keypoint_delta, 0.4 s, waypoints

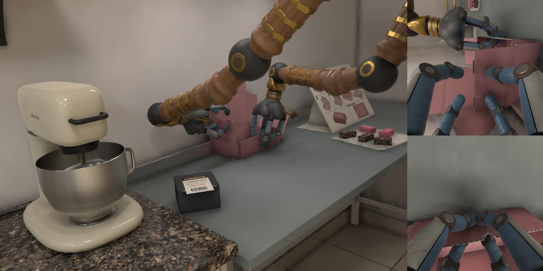R 204 450 1417, -27 96 -2, -96 -27 5, 2, tips 0 -9 177, 10 0 179, -1 12 177, -12 1 177. L 34 333 1375, 72 27 63, 32 68 -66, 64, tips 0 42 178, 42 0 179, 0 -42 179, -42 0 179. Base. Camera 1351, -2 27 96, 100 8 0

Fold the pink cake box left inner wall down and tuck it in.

R479497522525500472533506472t503525481i471499479m511481488r520487486 L500500500501504498498498504t500501500i500500500m500500500r500500500 B500500500
